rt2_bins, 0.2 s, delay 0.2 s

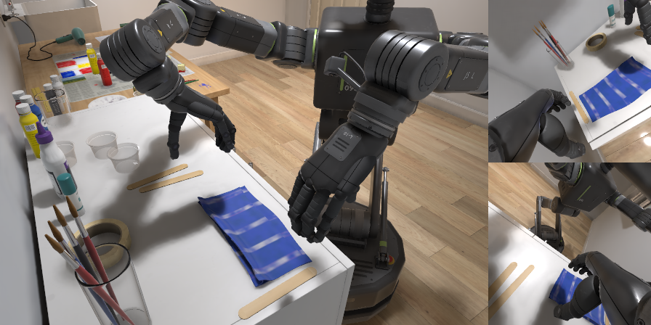R 532 -330 126, 7 -7 -100, -70 71 -10, 80, tips 15 0 124, 21 94 126, 4 94 125, -13 95 122, -27 94 107. L 659 -83 127, -8 8 -99, -70 71 11, 80, tips 15 1 124, 21 -94 125, 4 -95 125, -12 -95 122, -28 -96 107. Camera 1052 -94 482, -79 -22 -58, -25 97 -4

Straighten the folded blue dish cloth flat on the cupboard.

0 128 128 128 128 128 128 43 128 128 128 128 128 128 128 128 128 128 128 128 128 128 128 128 129 128 128 128 128 43 128 128 128 128 128 128 128 128 128 128 128 128 128 128 128
